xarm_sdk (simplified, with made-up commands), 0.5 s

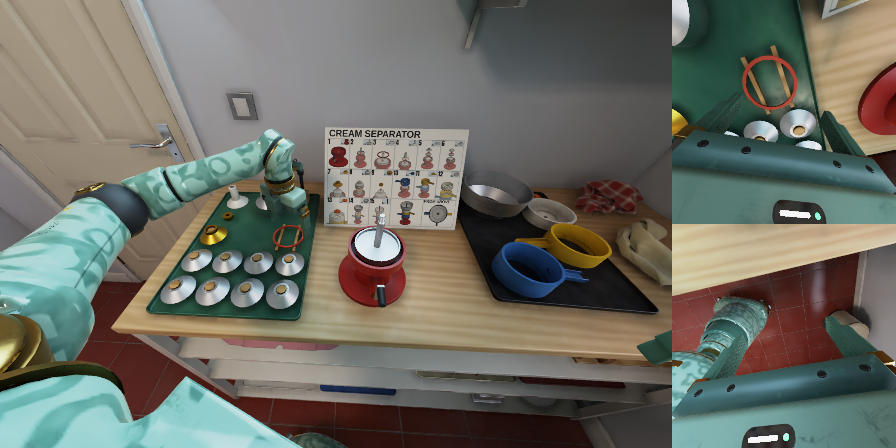R 400 -340 216, 0 0 -100, 37 -93 0, 110. L 514 324 88, 1 -1 -100, -20 -98 1, 108. Base. Head 23 43. Camera 147 32 509, 67 28 -68, 39 -92 0
right.set_servo_cartesian([400.1, -340.4, 215.8, 180.0, 0.2, 21.5])
right.set_gripper_position(850)
left.set_servo_cartesian([513.7, 323.9, 87.6, 179.3, -0.7, -11.3])
left.set_gripper_position(836)
base.move(0.0, 0.0, 0.0)
head.move(22.7, 43.0)

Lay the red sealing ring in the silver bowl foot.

right.set_servo_cartesian([399.6, -340.2, 216.1, 180.0, 0.2, 21.5])
left.set_servo_cartesian([525.4, 347.4, 64.7, 180.0, -0.1, -10.3])
base.move(0.1, 0.2, 0.0)
